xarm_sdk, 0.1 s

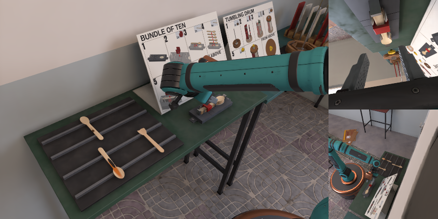R 562 39 82, 15 -75 -65, 98 19 0, 50. Camera 42 538 618, 64 -39 -65, -49 -87 4
arm.set_servo_cartesian([562.1, 38.8, 81.9, -179.9, 49.8, 101.1])
arm.set_gripper_position(386)

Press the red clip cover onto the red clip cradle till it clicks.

arm.set_servo_cartesian([543.8, 64.1, 111.9, -179.8, 49.8, 101.1])
